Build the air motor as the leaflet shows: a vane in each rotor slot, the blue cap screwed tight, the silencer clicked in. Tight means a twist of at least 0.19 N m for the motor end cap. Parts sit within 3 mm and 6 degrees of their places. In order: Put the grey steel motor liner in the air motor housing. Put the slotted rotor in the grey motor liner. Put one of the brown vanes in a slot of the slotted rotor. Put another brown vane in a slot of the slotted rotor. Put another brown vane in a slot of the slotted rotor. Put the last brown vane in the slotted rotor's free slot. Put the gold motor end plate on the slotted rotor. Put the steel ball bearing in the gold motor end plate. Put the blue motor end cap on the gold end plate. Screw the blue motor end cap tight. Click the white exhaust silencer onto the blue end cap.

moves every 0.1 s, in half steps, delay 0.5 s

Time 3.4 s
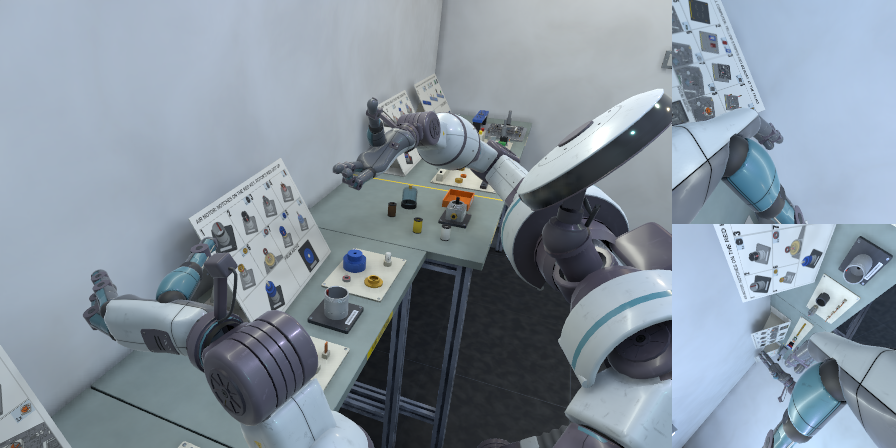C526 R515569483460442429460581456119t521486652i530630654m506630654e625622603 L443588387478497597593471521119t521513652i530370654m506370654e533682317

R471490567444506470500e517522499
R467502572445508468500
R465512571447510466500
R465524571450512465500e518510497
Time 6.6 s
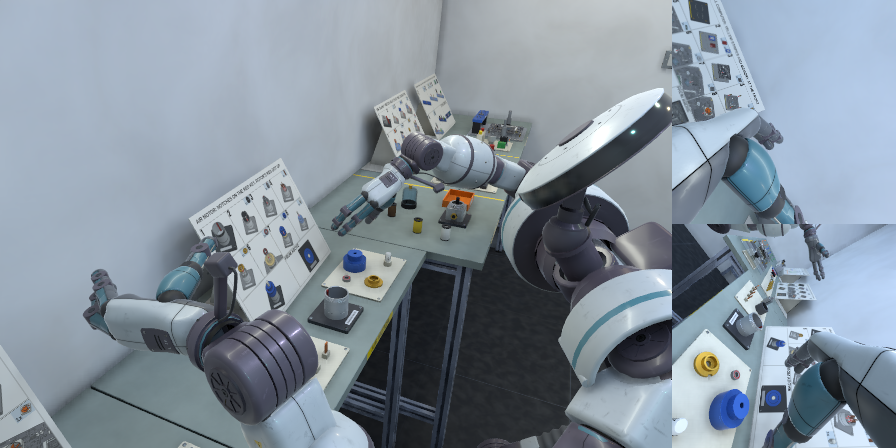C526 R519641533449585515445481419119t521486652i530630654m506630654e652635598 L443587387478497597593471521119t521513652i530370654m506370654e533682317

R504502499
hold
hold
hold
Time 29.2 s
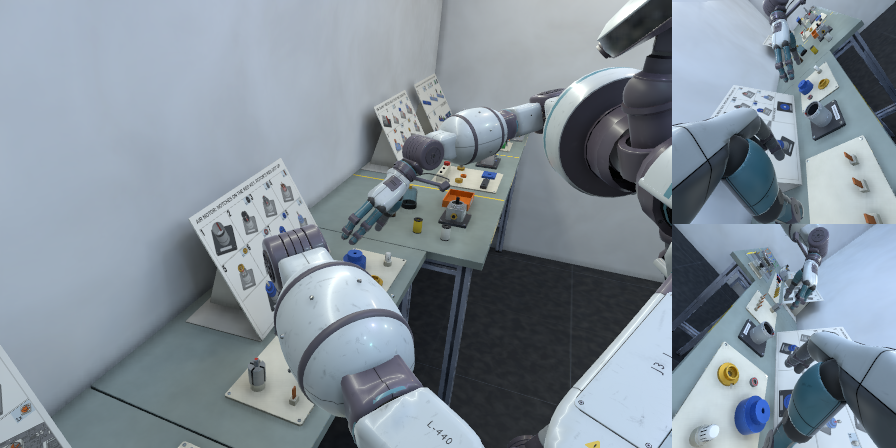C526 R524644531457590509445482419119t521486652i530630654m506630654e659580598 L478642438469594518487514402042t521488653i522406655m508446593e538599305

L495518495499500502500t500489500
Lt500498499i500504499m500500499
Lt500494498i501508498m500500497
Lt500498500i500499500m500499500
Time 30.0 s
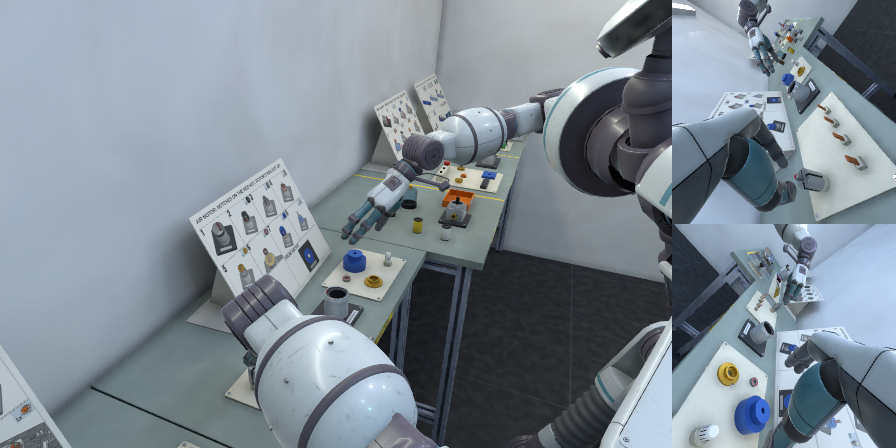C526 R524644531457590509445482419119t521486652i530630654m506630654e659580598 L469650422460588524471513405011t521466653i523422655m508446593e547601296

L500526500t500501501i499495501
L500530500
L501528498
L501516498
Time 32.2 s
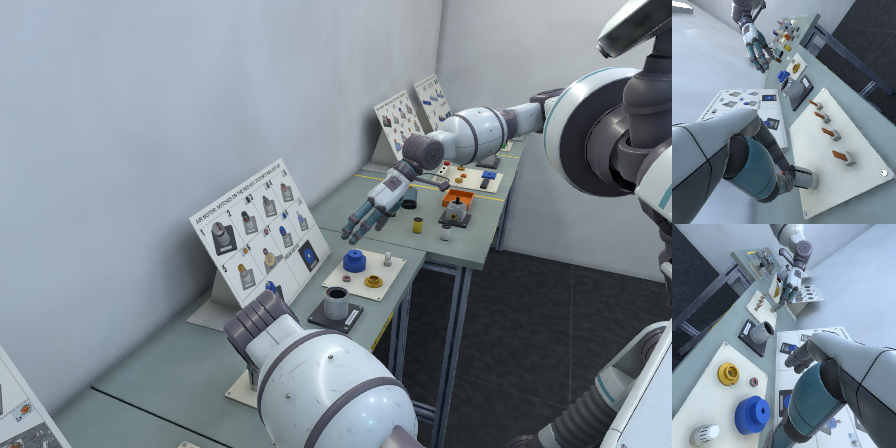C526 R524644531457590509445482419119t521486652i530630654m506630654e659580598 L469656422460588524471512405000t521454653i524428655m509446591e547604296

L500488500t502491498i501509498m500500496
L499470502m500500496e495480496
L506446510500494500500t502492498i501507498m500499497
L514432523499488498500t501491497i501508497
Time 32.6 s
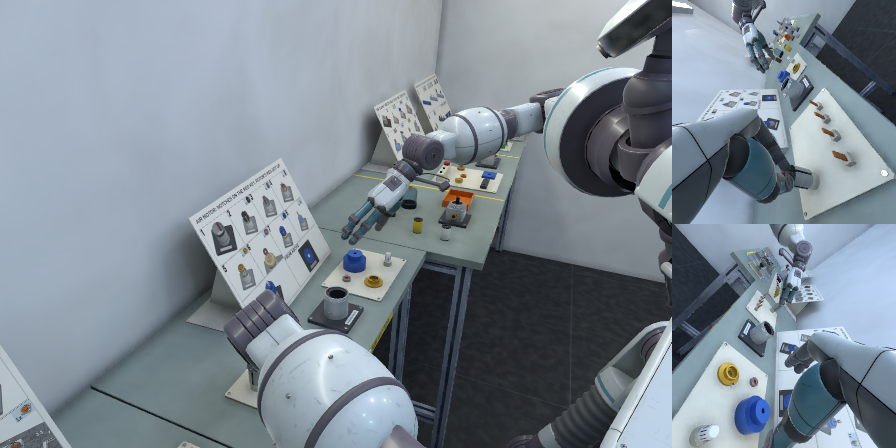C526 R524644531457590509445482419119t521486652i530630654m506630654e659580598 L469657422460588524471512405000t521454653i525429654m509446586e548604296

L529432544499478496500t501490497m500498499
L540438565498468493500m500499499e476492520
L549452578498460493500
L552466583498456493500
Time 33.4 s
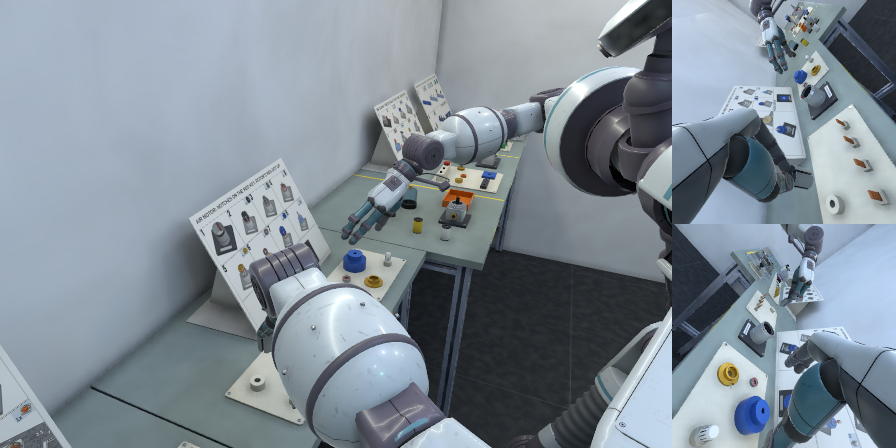C526 R524644531457590510445482419119t521486652i530630654m506630654e659580598 L474641430459590516487512402000t521454653i524429655m509444579e543598298

L558496595496448505500
L558502595498450508500
L556508588498454508500e465538661
L549514576495460509500e476528645
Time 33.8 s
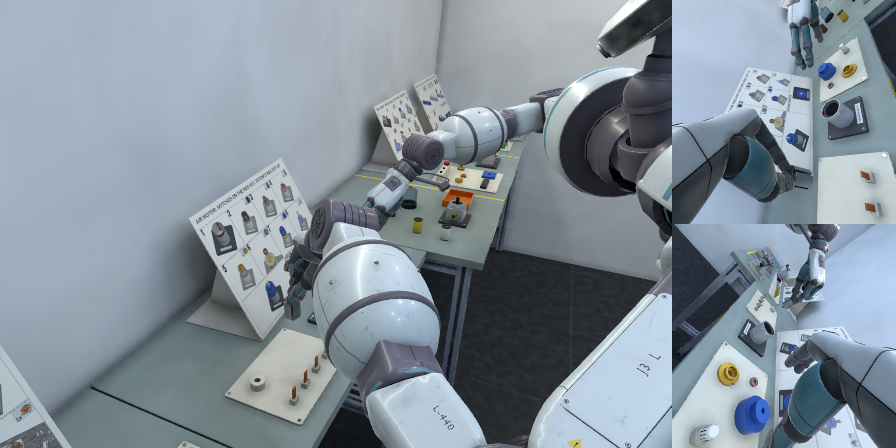C526 R524644531457590510445482419119t521486652i530630654m506630654e659580598 L483635445460592503516511402000t521454653i524429655m509444579e535603311

L539518561495468509500e487522621
L529526544496476505500e499522587
L518532526497486503500
L507532512497494503500
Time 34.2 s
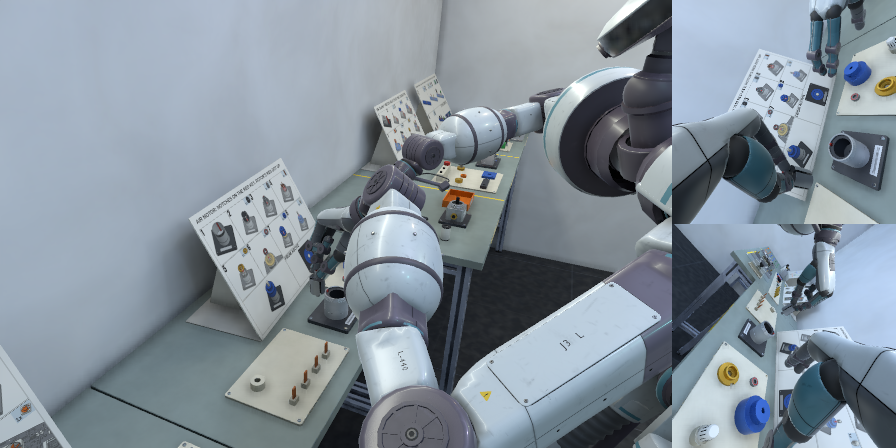C526 R524644531457590510445482419119t521486652i530630654m506630654e659580598 L497634466460591486554511417000t521454653i524429655m509444579e525615341

L503532503
hold
hold
L500500500
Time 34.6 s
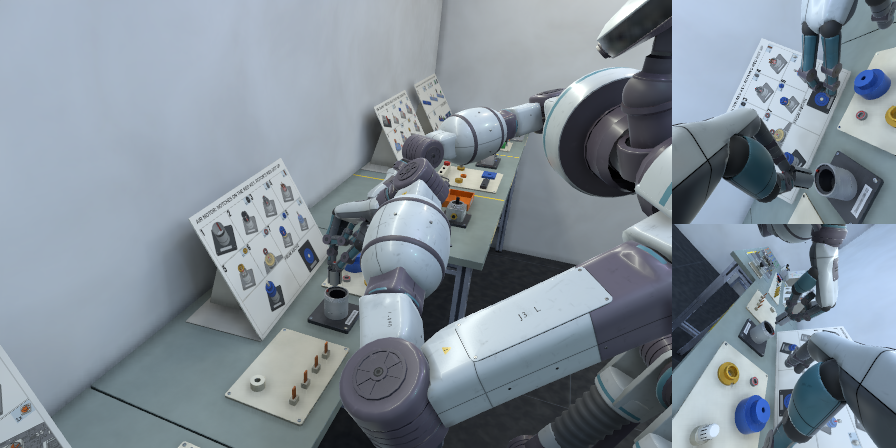C526 R524644531457590510445482419119t521486652i530630654m506630654e659580598 L505638479461589475572513432000t521454653i524429655m509444579e522620365

hold
hold
hold
L500500500
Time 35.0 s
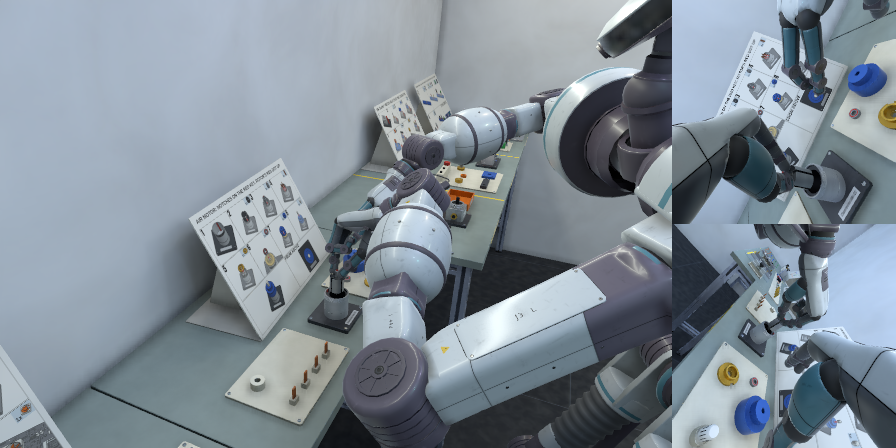C526 R524644531457590510445482419119t521486652i530630654m506630654e659580598 L506643480460588473574513434000t521454653i524429655m509444579e523623368

L500504500499504498500
L500510500
L500510500
L500510500500502500500
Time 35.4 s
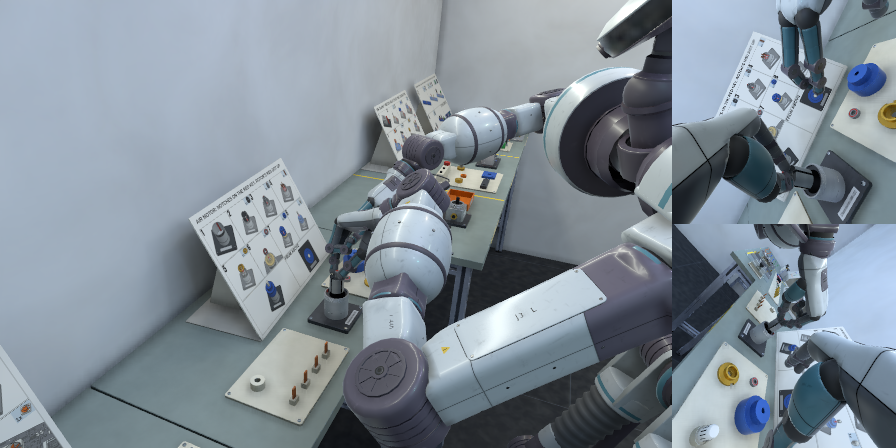C526 R524644531457590509445482419119t521486652i530630654m506630654e659580598 L506643481460588473574513434000t521454653i524429655m509444579e523623368

L499510502
L500512500
L502512501
L500512500
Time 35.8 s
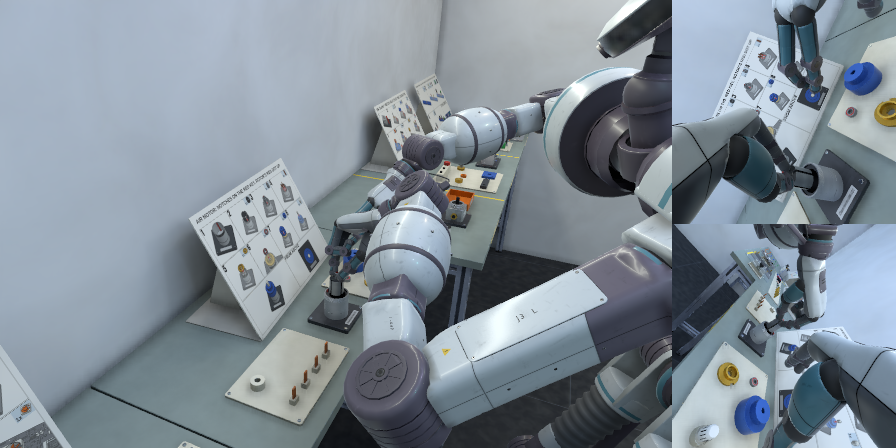C526 R524644531457590509445482419119t521486652i530630654m506630654e659580598 L506645480461588473573512432000t521454653i524429655m509444579e523623367

L500510500
L500510500e501500498
L502510501e501500498
L500512500e501502498
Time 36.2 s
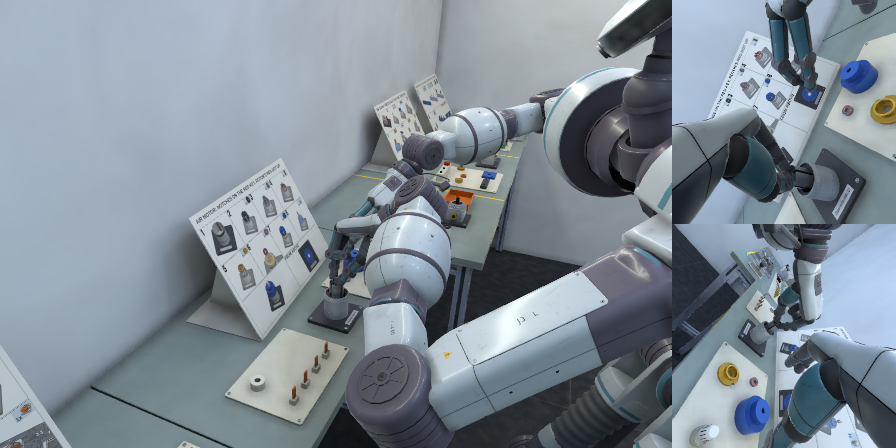C526 R524644531457590509445482419119t521486652i530630654m506630654e659580598 L506647481461588473572512432000t521454653i524429655m509444579e524624366

L500512500e503504497
L500512500e503504497
L502510501
L502512501
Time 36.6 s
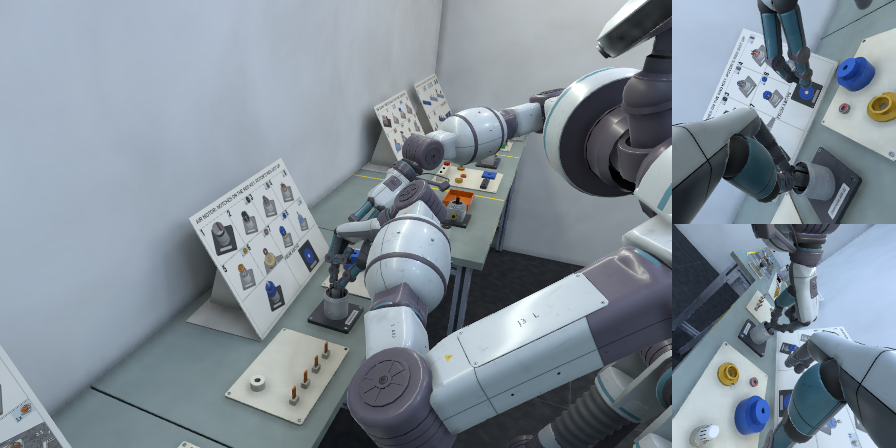C526 R524644531457590509445482419119t521486652i530630654m506630654e659580598 L506650481461588473572512432000t521454653i524429655m509444579e525625366

L500510500
L500510500
L500508500
hold
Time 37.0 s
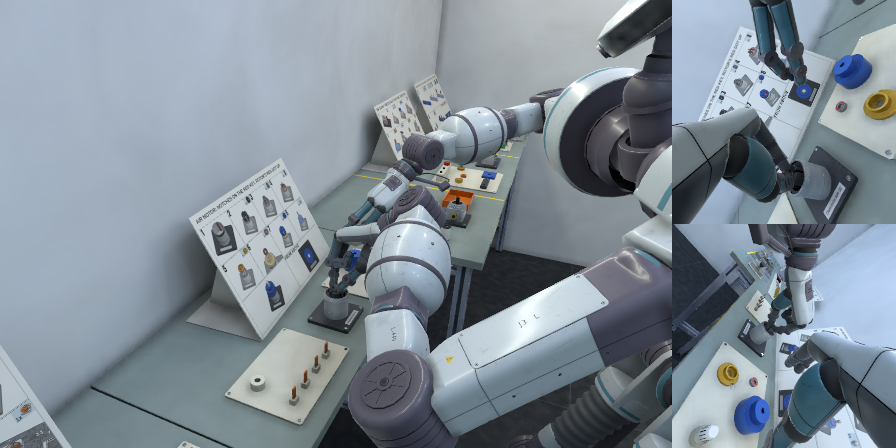C526 R524644531457590509445482419119t521486652i530630654m506630654e659580598 L506653481461588473572512432000t521454653i524429655m509444579e525626365

hold
L500502500t501495499i501504499
Lt500499500i500501500
Lt500501500i500499500
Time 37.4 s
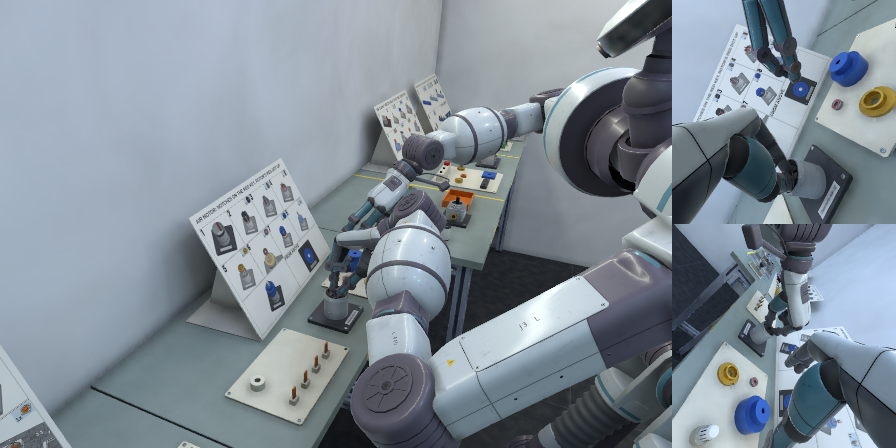C526 R524644531457590509445482419119t521486652i530630654m506630654e659580598 L506655481461588473572512432000t521454653i524429655m509444579e526627365

hold
Lt500501500i500499500
Lt501502500i500498500
Lt500504500i499496500
Lt500505500i499495500
Lt500506500i499495500
Li499495501
L500494500t501506501i499495501
L500476500t501504501i499496501m500502514
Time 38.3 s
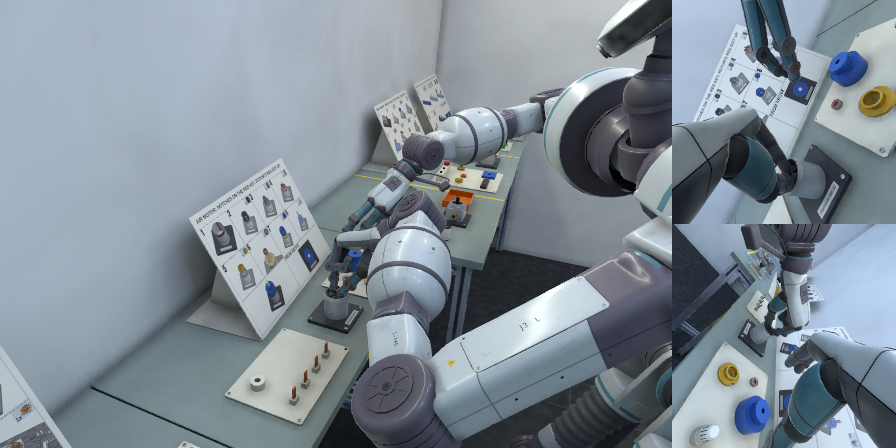C526 R524644531457590509445482419119t521486652i530630654m506630654e659580598 L506655481461588474572512432000t520455653i524428655m509444579e526627365

L498462493500498500500t501499500i500499500
L494458476502492501500t501493499i501506499m500500508e491482489
L487468451502486499500t501491498i501508498m500500497e496486470
L480478424504480501500t500503501i500499501m500499502e504494447
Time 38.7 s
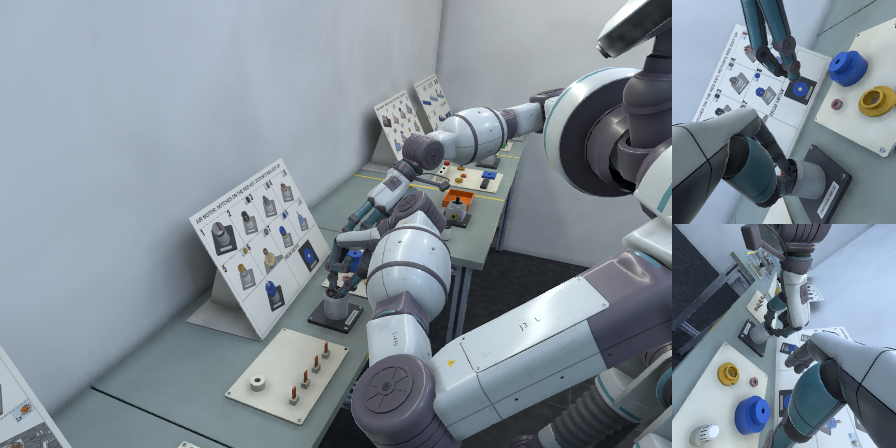C526 R524644531457590509445482419119t521486652i530630654m506630654e659580598 L506655481461588474572512432000t520456652i524427654m509444579e526627365

L477488404504474501500m500500503e513502433
L474498393504470501500m500500503e519504424
L473506391501468502500m500500501e524506424
L472518392501470502500e530508423
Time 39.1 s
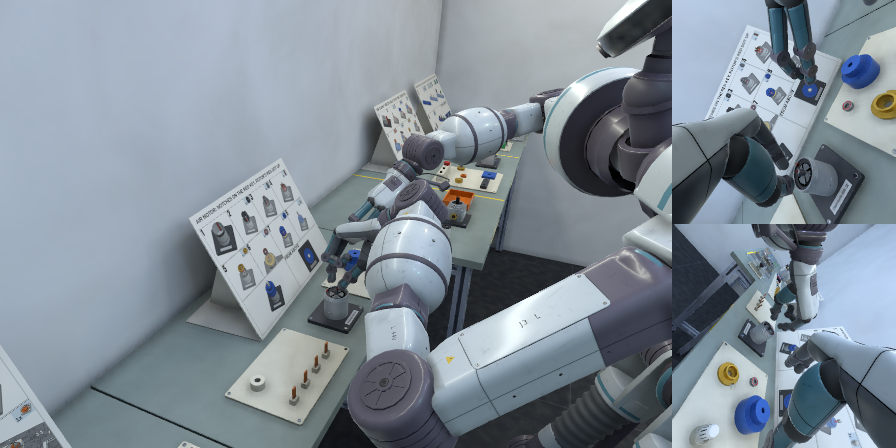C526 R524644531457590509445482419119t521486652i530630654m506630654e659580598 L505648477461588473575513435000t522455652i524427654m509446591e525625364

L476530402501472502500e533510428
L480540417501476502500e531510440
L486546440499482502500
L492544469499490502500
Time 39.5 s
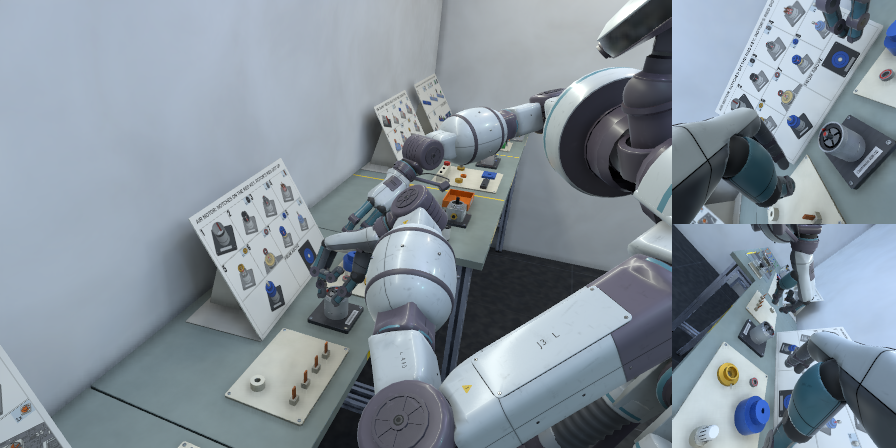C526 R524644531457590509445482419119t521486652i530630654m506630654e659580598 L501646460466589470584515448003t521459653i524425655m509446592e527625351

L497534489
L500518500
hold
L500500500
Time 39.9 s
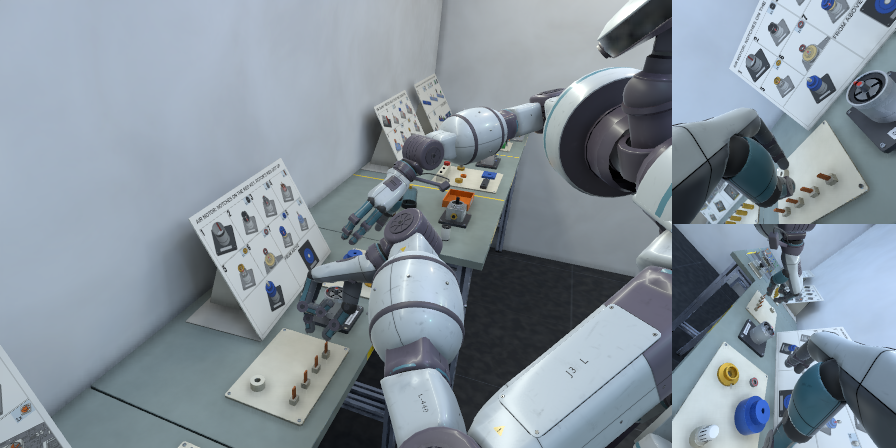C526 R524644531457590509445482419119t521486652i530630654m506630654e659580598 L496651439471589466592517466004t521460653i524424655m509446593e534627335

hold
hold
hold
L500512500
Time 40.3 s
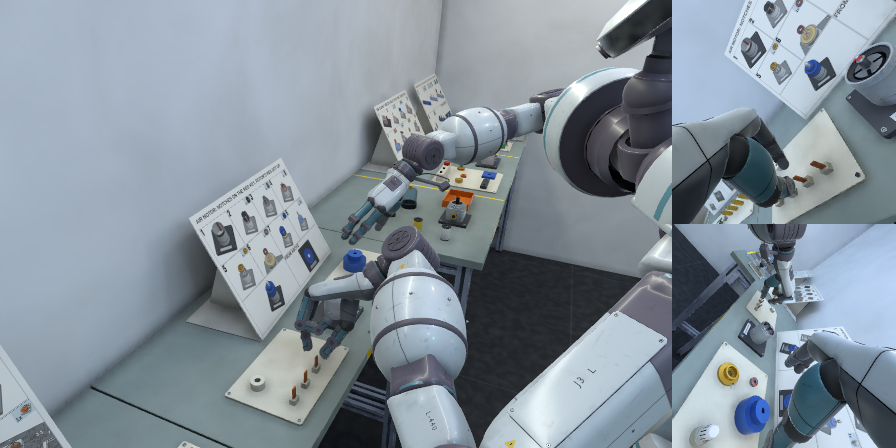C526 R524644531457590509445482419119t521486652i530630654m506630654e659580598 L495658435472589464594518470004t521460653i524424655m509446593e537629332

L500524500
L500530500
L500526500e504504499
L500516500
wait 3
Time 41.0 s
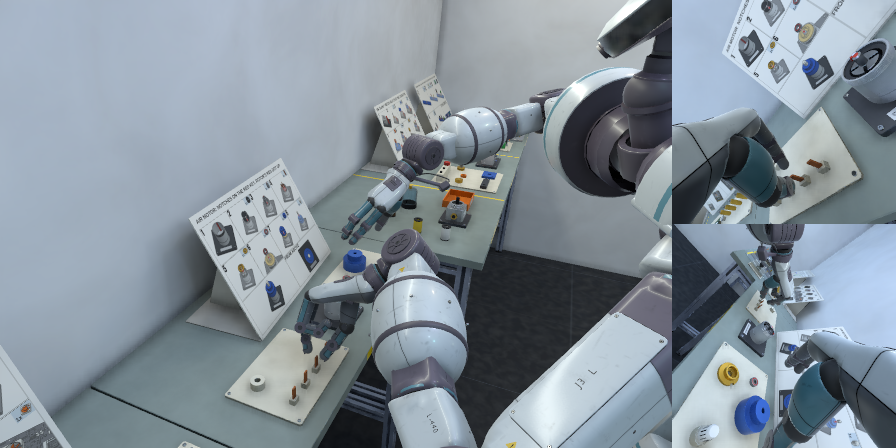C526 R524644531457590509445482419119t521486652i530630654m506630654e659580598 L495660435472589464594518470004t521460653i524424655m509446593e538630331

Lt500496500i500504500
Lt500494500i500505500
Li501506500
Lt500495500i501506500
Lt500495500i501506500
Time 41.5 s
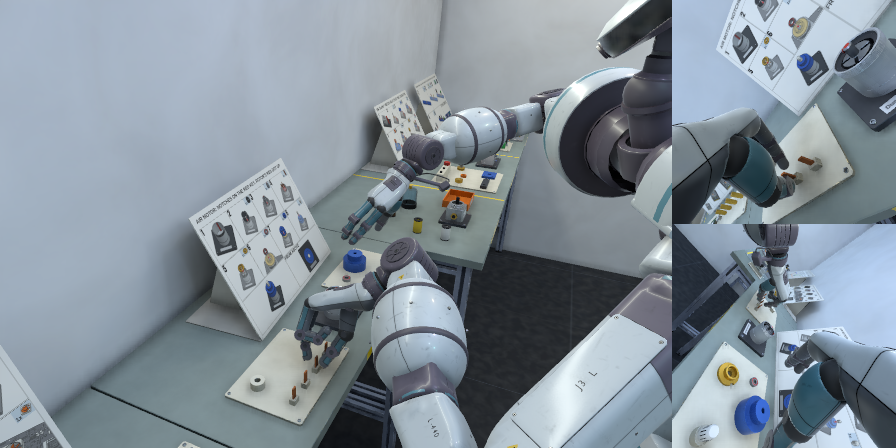C526 R524644531457590509445482419119t521486652i530630654m506630654e659580598 L495664435472589464594518470004t521460653i524424655m509446593e539631331

Lt500495500
Lt500498499i500503499
Lt501495498i501507497m500500498
Lt501494497i501508497m500501496
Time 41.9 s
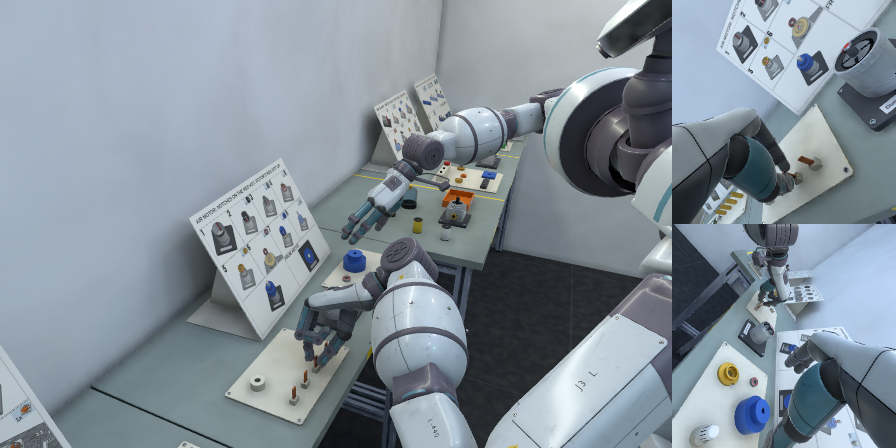C526 R524644531457590509445482419119t521486652i530630654m506630654e659580598 L495664435472589464594518470000t521454653i524430655m509446593e539631331

hold
Lt501492498m500500496
L500490500m500500496
L500470500m500500496
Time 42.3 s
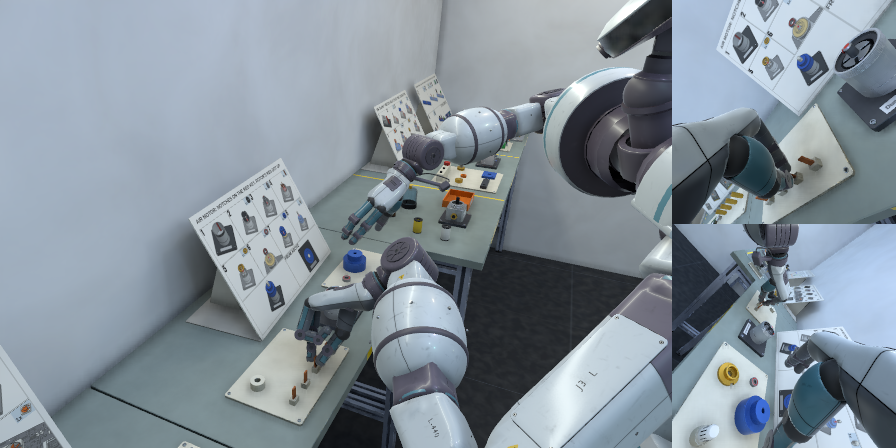C526 R524644531457590509445482419119t521486652i530630654m506630654e659580598 L495664435472589464594518470000t521452654i525432656m509446593e539631331

L502442509500502500500t501493498i501508498m500500496
L504420522500506500500e468472524
L508414544500512500500m500500496e460468539
L514422568501520498500e460472555
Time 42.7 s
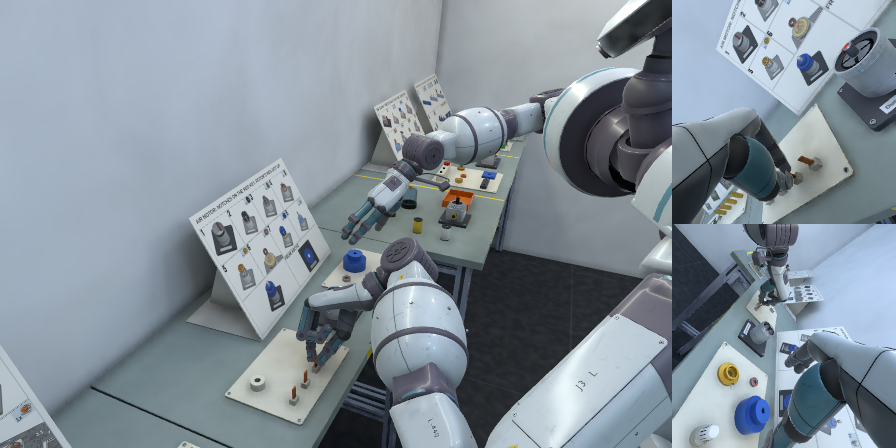C526 R524644531457590509445482419119t521486652i530630654m506630654e659580598 L495664435472589464594518470000t521452653i525433655m509446587e539631331

L517442586501524498500e463478564
L520458599500528500500m500499498e466484569
L521476603500532500500e472490569
L520490605500532500500e479494567
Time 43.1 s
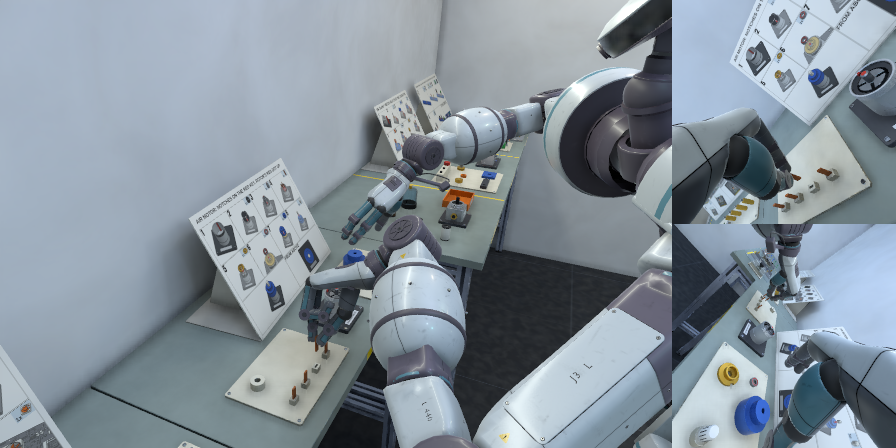C526 R524644531457590510445482419119t521486652i530630654m506630654e659580598 L495653436471589465593518468000t521452653i525433656m509446583e535628333

L519506597502530501500e486498556
L517518582502526501500e494504544
L513530558502518501500e501510527
L506532531502510501500
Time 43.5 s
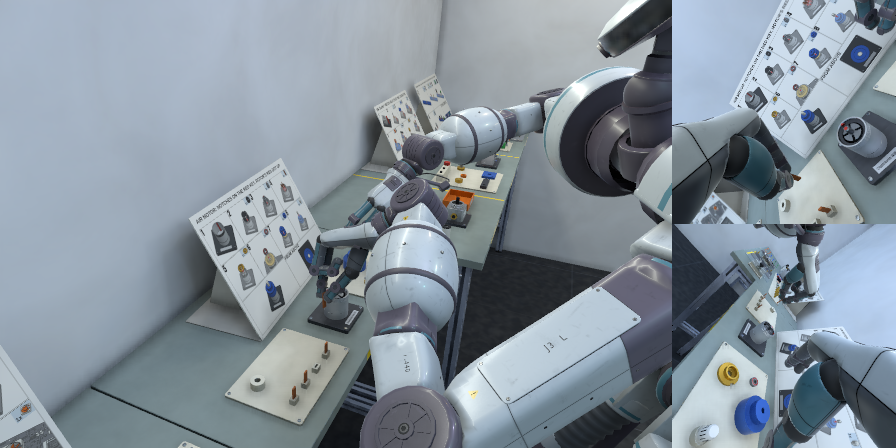C526 R524644531457590510445482419119t521486652i530630654m506630654e659580598 L499640457465589471585517450000t521452653i525433656m509446579e527623346

L501530511
L499516502
hold
hold
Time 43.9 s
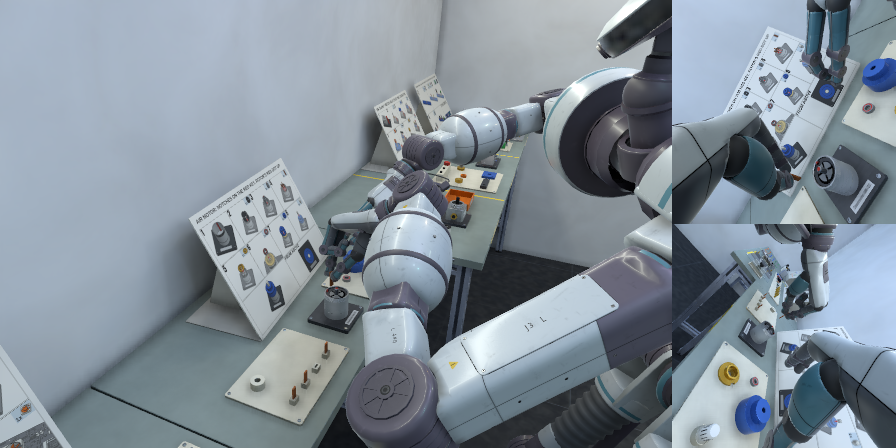C526 R524644531457590510445482419119t521486652i530630654m506630654e659580598 L503641474460589477575517436000t521452653i525433656m509445579e524622359

hold
L500504500
L501508498
L501512498
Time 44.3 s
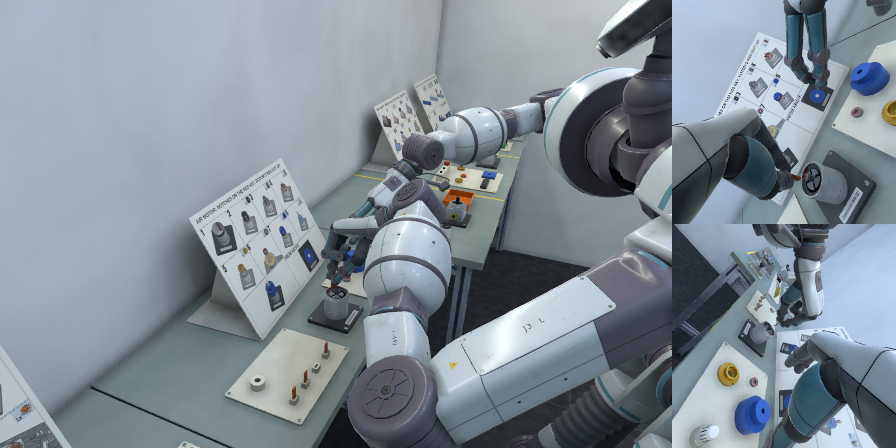C526 R524644531457590510445482419119t521486652i530630654m506630654e659580598 L503646479459589480572518432000t521452653i525433656m509445579e525624361

L500512500500502500500
L500512500
L500512500
L500512500
L500510500
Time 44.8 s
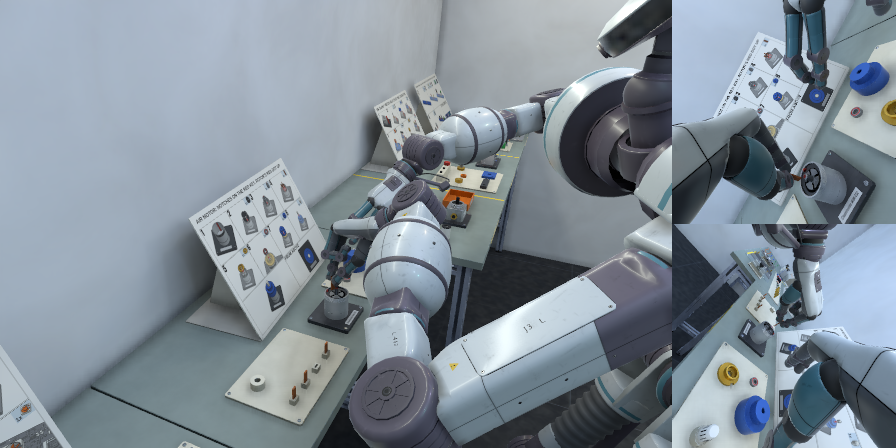C526 R524644531457590509445482419119t521486652i530630654m506630654e659580598 L503647479459589480572518432000t521452653i525433656m509445579e525625360

L500508500
L500506500
L500506500
L500508500
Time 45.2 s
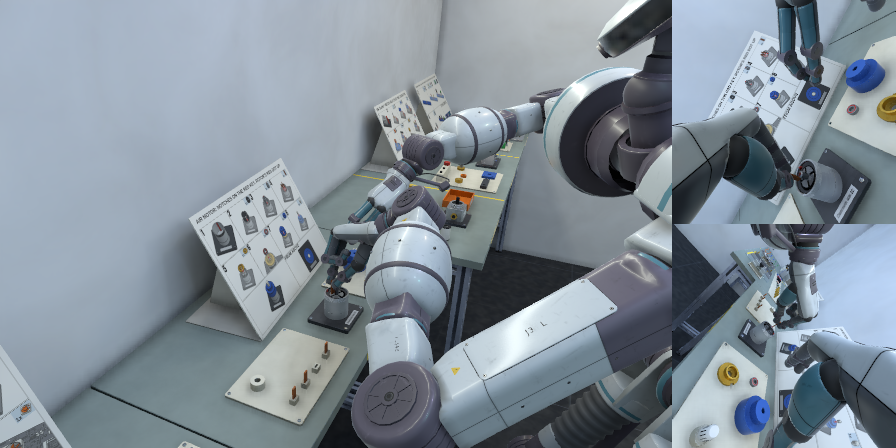C526 R524644531457590509445482419119t521486652i530630654m506630654e659580598 L503649479459589480571518432000t521452653i525433656m509445579e526626359

L500510500
L500510500
L500510500
hold
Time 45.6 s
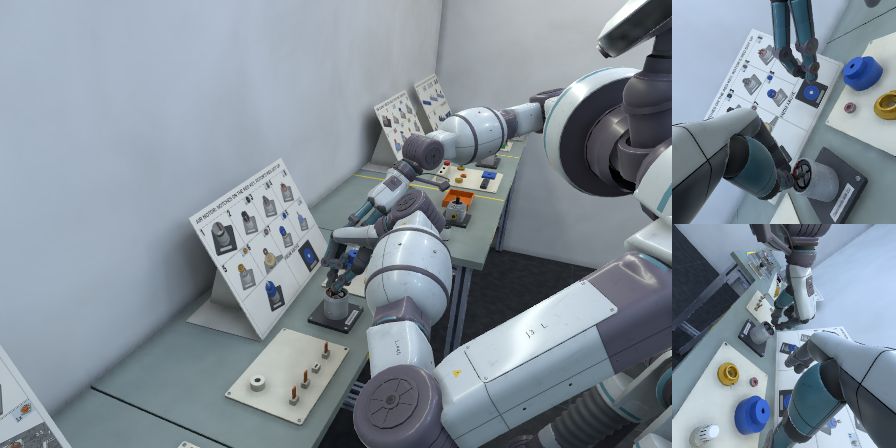C526 R524644531457590509445482419119t521486652i530630654m506630654e659580598 L503651479459589480571518432000t521452653i525433656m509445579e526627359

L502504501
hold
hold
L500500500500520500500e494482471
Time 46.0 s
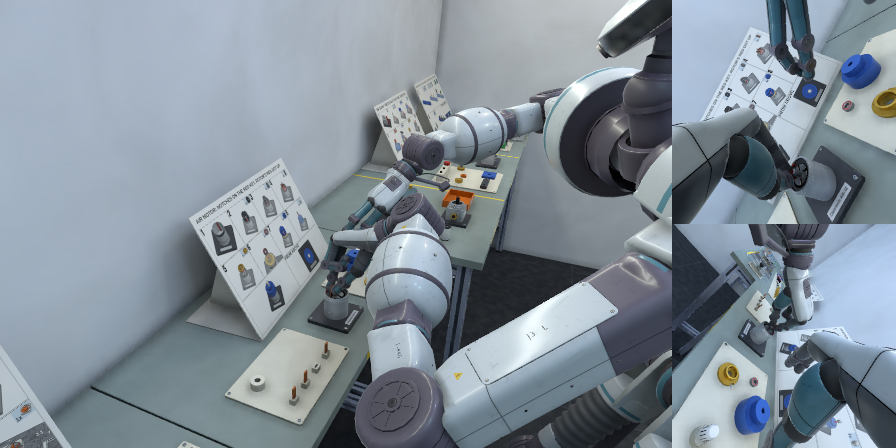C526 R524644531457590509445482419119t521486652i530630654m506630654e659580598 L503653479459589480571518432000t521452653i525433656m509445579e527628359

L500500500500540500500
L499500498500548500500
L499500498502550499500e497460431
L498500499502550499500
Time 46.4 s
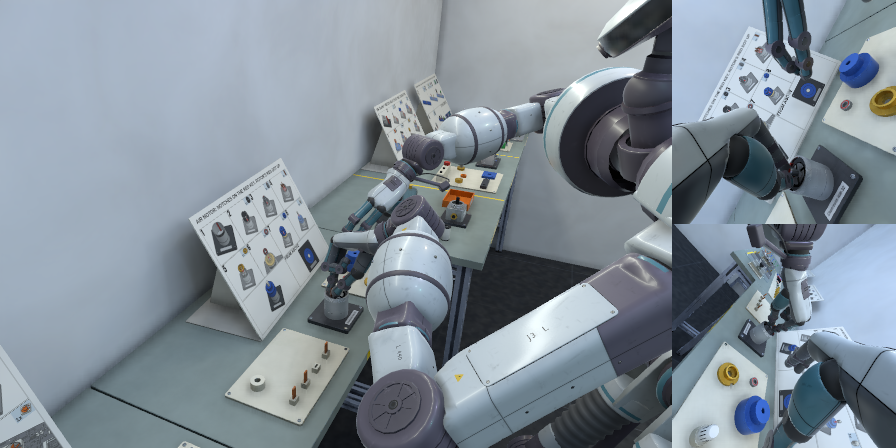C526 R524644531457590509445482419119t521486652i530630654m506630654e659580598 L503654479459589480571518432000t521452653i525433656m509445579e527628359

L498500499502550499500
L498500499501550498500
L498500499501550498500e489434451
L498500499501550498500
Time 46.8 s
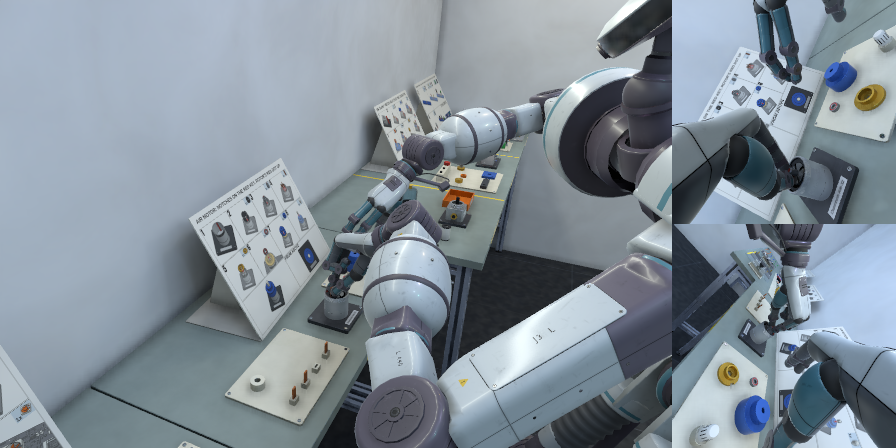C526 R524644531457590509445482419119t521486652i530630654m506630654e659580598 L503654479455589489554517418000t521452653i525433656m509445579e526623350

L498500499501552498500
L498502499501552496500
L498500499501550496500
L498498499501542496500
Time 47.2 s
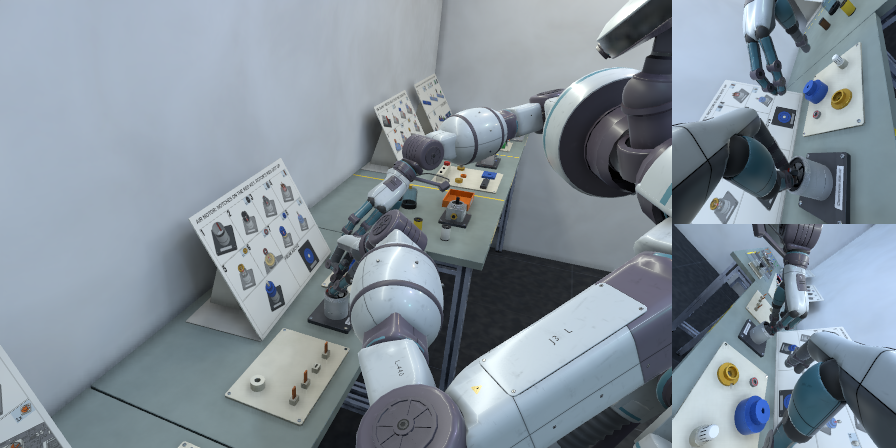C526 R524644531457590509445482419119t521486652i530630654m506630654e659580598 L503654480454589505522517404000t521452653i525433656m509445579e525614337

L498498499501536498500
L498498499501530498500
L498498501501508498500e498490501
L499500502501482498500e516566486
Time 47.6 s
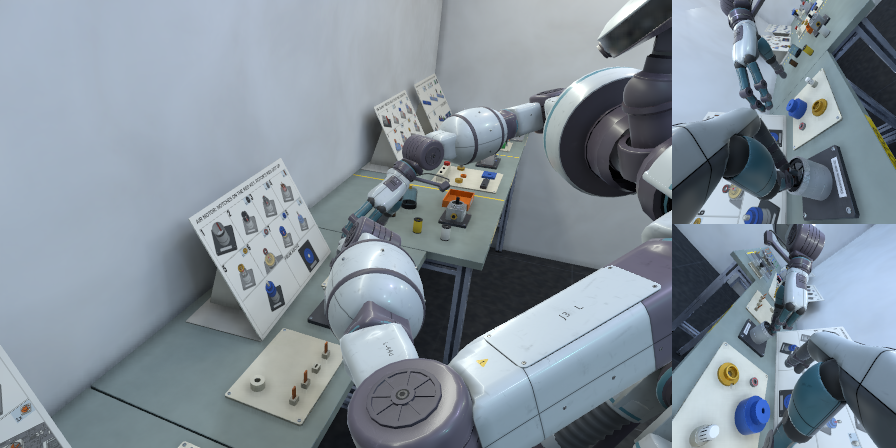C526 R524644531457590510445482419119t521486652i530630654m506630654e659580598 L503654481459589521486516402000t521452653i525433656m509445579e521598331

L502502499501478498500
hold
hold
hold
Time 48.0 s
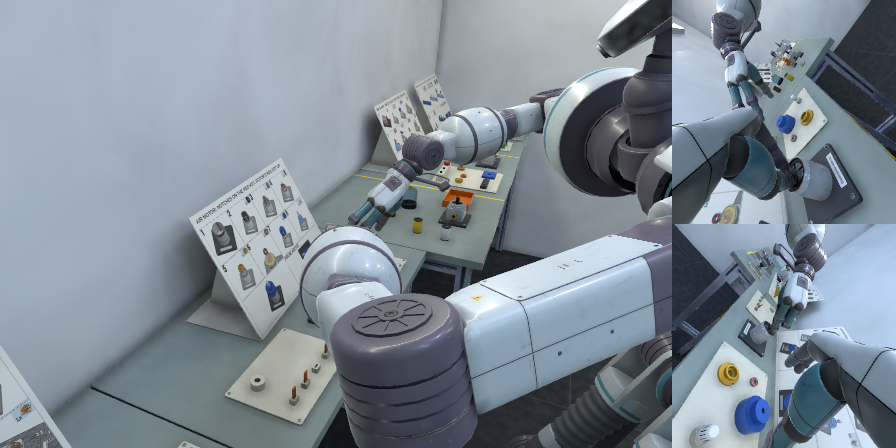C526 R524644531457590510445482419119t521486652i530630654m506630654e659580598 L504654481467589531460517410000t521452653i525433656m509445579e516579333

hold
hold
Lt502494498i501507498m500499500
Lt501497499i500503499
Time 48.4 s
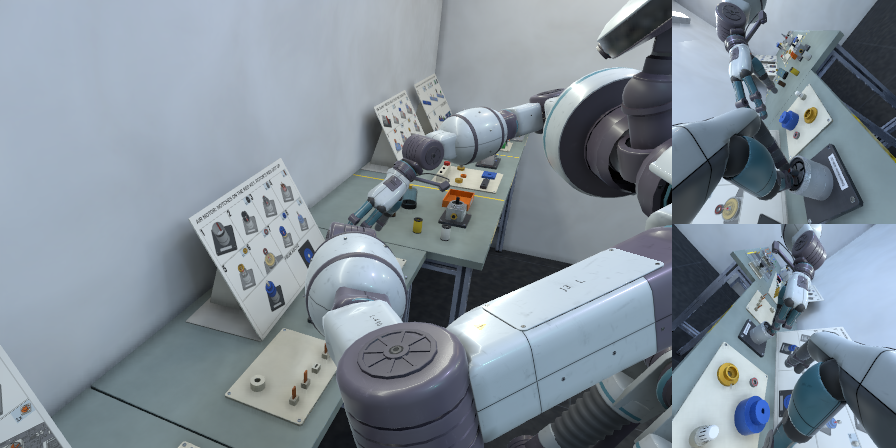C526 R524644531457590510445482419119t521486652i530630654m506630654e659580598 L503654481464589528469517406000t521452653i525433656m509445579e519588331

Lt499500500i500499500m500501500
Lt500501500m500501500
Li500499500
Lt501501500i500499500
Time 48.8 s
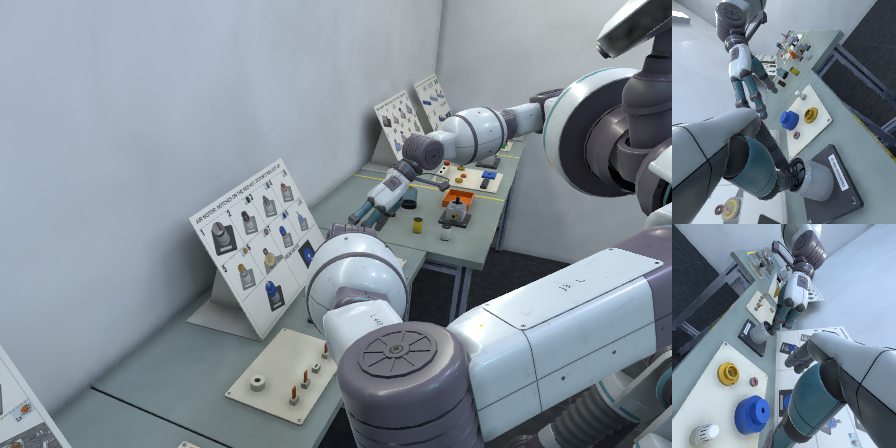C526 R524644531457590509445482419119t521486652i530630654m506630654e659580598 L503654481464589528469517406000t521452653i525433656m509445579e519588331

Lt501502500i500498500
Lt501506500i499494500m500500502
Lt501508499i499493499m500500507
Lt500508500m500500510
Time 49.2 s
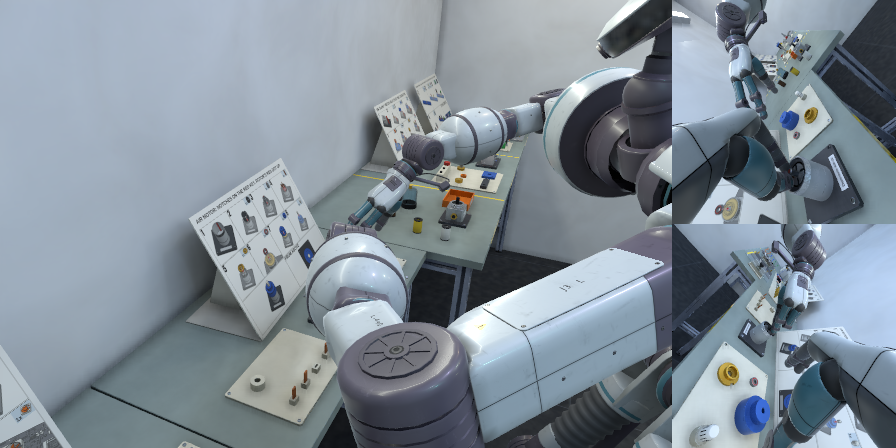C526 R524644531457590509445482419119t521486652i530630654m506630654e659580598 L503654481464589528469517406000t520453653i525432656m509446579e519588331

Lt500507500m500500507
Lm500499504
Lt500506501m500500503
L499490498m500500503
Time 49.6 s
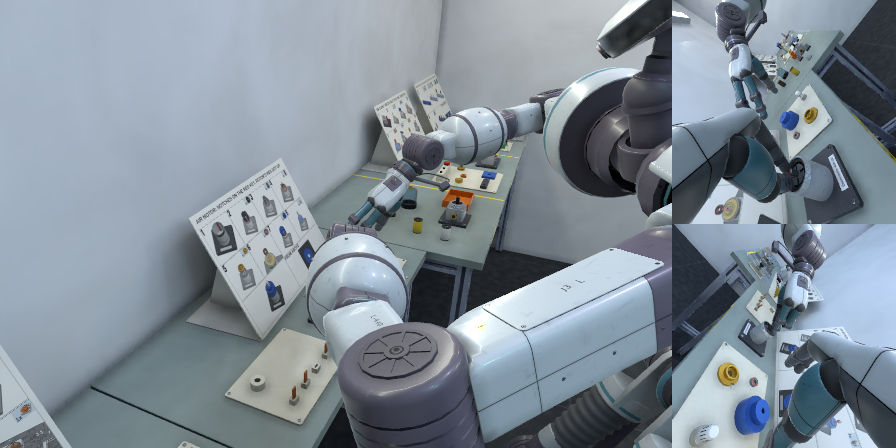C526 R524644531457590509445482419119t521486652i530630654m506630654e659580598 L503654481464589528469517406000t521455653i524430656m509446579e519588331

L499472498500498500500
L496462493501494498500t500501501m500500502
L497468482499486496500t500496500
L495476467498474491500t500495500
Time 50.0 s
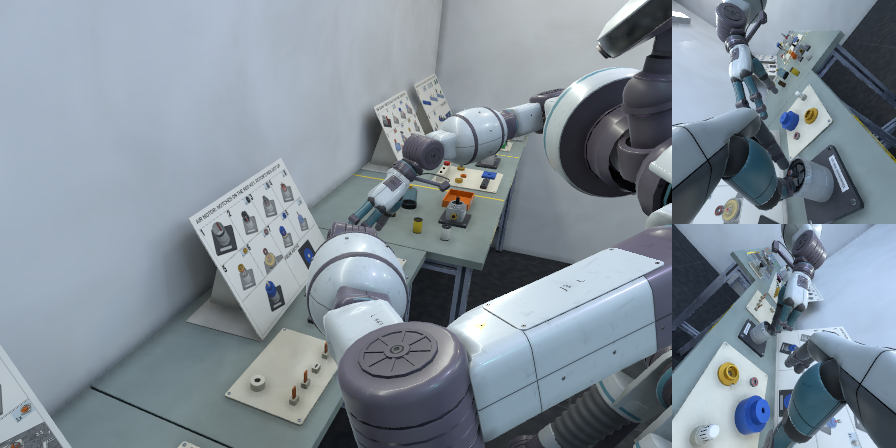C526 R524644531457590509445482419119t521486652i530630654m506630654e659580598 L504654481464589528469517406005t522460652i524424655m509446589e519588331

L488480453497460489500t500496500
L487486442497452489500
L484490437496448491500
L484494437496448493500
